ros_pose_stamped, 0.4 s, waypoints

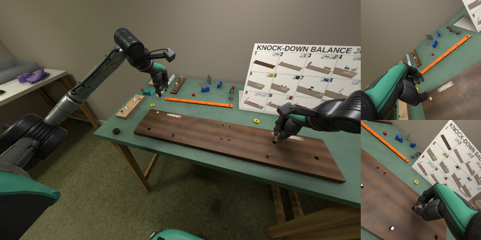R 518 -197 71, 0 0 -100, 100 8 0, 5, tips 15 37 125, 21 56 126, 3 58 125, -12 51 122, -27 53 109. L 564 254 153, 0 0 -100, -100 0 0, 29, tips 15 -25 124, 21 -69 125, 4 -69 125, -12 -69 121, -27 -71 109. Base. Head 18 36. Camera 146 27 432, 68 25 -69, 31 -95 -4
right_pose: {position: {x: 0.5185, y: -0.1972, z: 0.0713}, orientation: {x: 0.678, y: 0.735, z: 0.002, w: 0.001}}
right_gripper: {position: 0.0050}
right_thumb: {thumb_x: 0.0151, thumb_y: 0.0368, thumb_z: 0.1247}
right_index: {index_x: 0.0213, index_y: 0.0557, index_z: 0.1256}
right_middle: {middle_x: 0.0035, middle_y: 0.0579, middle_z: 0.1254}
right_ring: {ring_x: -0.0123, ring_y: 0.0510, ring_z: 0.1217}
right_little: {little_x: -0.0274, little_y: 0.0531, little_z: 0.1094}
left_pose: {position: {x: 0.5641, y: 0.2538, z: 0.1531}, orientation: {x: 0.707, y: -0.707, z: -0.001, w: 0.003}}
left_gripper: {position: 0.0287}
left_thumb: {thumb_x: 0.0148, thumb_y: -0.0250, thumb_z: 0.1244}
left_index: {index_x: 0.0209, index_y: -0.0688, index_z: 0.1254}
left_middle: {middle_x: 0.0042, middle_y: -0.0685, middle_z: 0.1250}
left_ring: {ring_x: -0.0123, ring_y: -0.0689, ring_z: 0.1212}
left_little: {little_x: -0.0274, little_y: -0.0715, little_z: 0.1093}
base: {forward: 0.0000, left: 0.0000, turn_left: 0.000}
head: {pan: 0.314, tilt: 0.628}

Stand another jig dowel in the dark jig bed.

right_pose: {position: {x: 0.5185, y: -0.1972, z: 0.0633}, orientation: {x: 0.675, y: 0.738, z: 0.000, w: -0.001}}
right_gripper: {position: 0.0019}
right_thumb: {thumb_x: 0.0149, thumb_y: 0.0384, thumb_z: 0.1235}
right_index: {index_x: 0.0212, index_y: 0.0549, index_z: 0.1247}
right_middle: {middle_x: 0.0038, middle_y: 0.0553, middle_z: 0.1244}
right_ring: {ring_x: -0.0123, ring_y: 0.0509, ring_z: 0.1217}
right_little: {little_x: -0.0273, little_y: 0.0540, little_z: 0.1094}
left_pose: {position: {x: 0.5638, y: 0.2531, z: 0.1526}, orientation: {x: 0.707, y: -0.707, z: -0.001, w: 0.003}}
left_thumb: {thumb_x: 0.0150, thumb_y: -0.0253, thumb_z: 0.1244}
left_index: {index_x: 0.0208, index_y: -0.0694, index_z: 0.1258}
left_middle: {middle_x: 0.0043, middle_y: -0.0686, middle_z: 0.1250}
left_ring: {ring_x: -0.0123, ring_y: -0.0680, ring_z: 0.1211}
left_little: {little_x: -0.0273, little_y: -0.0713, little_z: 0.1093}
base: {forward: -0.0005, left: -0.0003, turn_left: 0.000}
